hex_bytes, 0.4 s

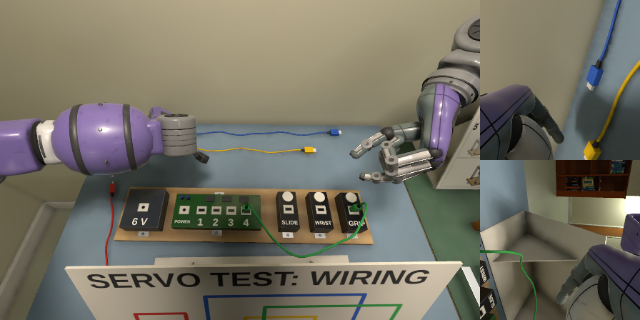R 201 305 178, -81 58 -7, 9 0 -100, 13, tips 15 27 124, 15 67 125, 6 44 74, -10 40 66. L -237 469 352, -70 72 1, -2 0 -100, 14, tips 15 -26 124, 15 -68 125, 6 -44 74, -10 -40 66. Base. Head 0 59. Camera 1339, 0 86 52, 100 0 0

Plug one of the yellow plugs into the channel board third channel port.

800800800800800800DCD80080080080080080080080080080080080083E7FC84E800800800D9C800800800800800800800800800800800800800800800800800
